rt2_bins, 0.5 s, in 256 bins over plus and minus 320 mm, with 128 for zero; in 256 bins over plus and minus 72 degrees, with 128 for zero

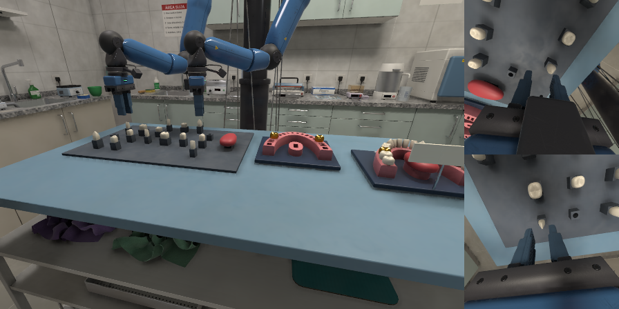R 479 -399 997, 0 -1 -100, 100 0 0, 27. L 422 -130 996, 1 1 -100, -96 -28 -1, 35. Base. Camera 1162 164 1151, -90 -21 -38, -23 97 0

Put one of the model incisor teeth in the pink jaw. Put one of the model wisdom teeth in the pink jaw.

0 128 128 128 128 128 128 183 121 101 128 128 128 103 161 128 128 128
